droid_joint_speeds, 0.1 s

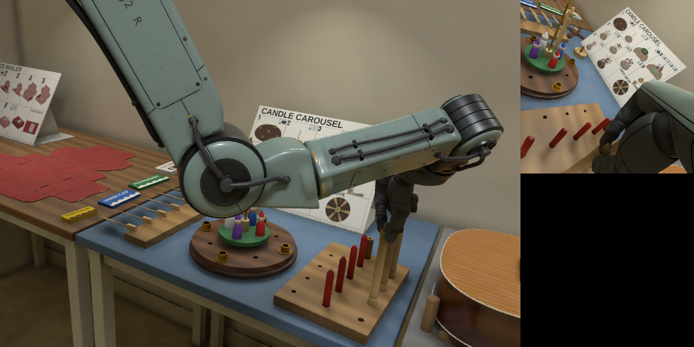R joints 48 21 85 40 -99 -75, 528 -291 185, 4 3 -100, 81 59 5, 4, tips 19 39 149, 21 72 150, 8 52 87, -13 49 77. Torso joints 780. Base. Camera -221 -413 527, 84 43 -34, 48 -87 7

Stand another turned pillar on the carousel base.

[0.00, 0.02, 0.08, 0.01, -0.07, 0.06, 1.00, 0.000, 0.024, 0.002, 0.001, -0.024, -0.004, -0.008, 0.001, -0.015, 0.000, 0.000, -0.009, 0.000, 0.000, 0.000, 0.00]
